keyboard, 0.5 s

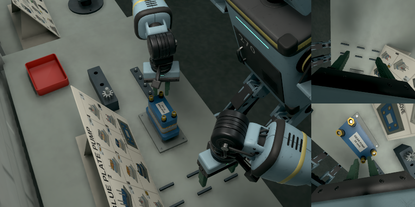R 9 843 703, 0 100 0, -100 0 -4, 25. L 152 795 378, 1 100 0, -89 0 -45, 78. Base. Camera 992, -1 79 61, 100 1 0

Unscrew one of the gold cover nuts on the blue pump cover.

R> f1 w1 e64
